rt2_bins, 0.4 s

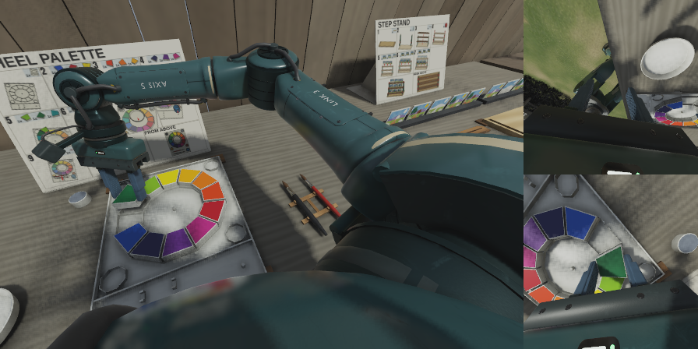R 478 8 51, -18 19 -97, 72 69 0, 46. L 286 326 156, -32 -20 -93, 73 -68 -10, 58. Base. Head -39 46. Camera 92 -51 379, 54 -44 -72, -63 -78 0

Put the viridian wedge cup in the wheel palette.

0 129 129 122 128 128 128 159 128 128 128 128 128 128 120 128 128 128 128 128
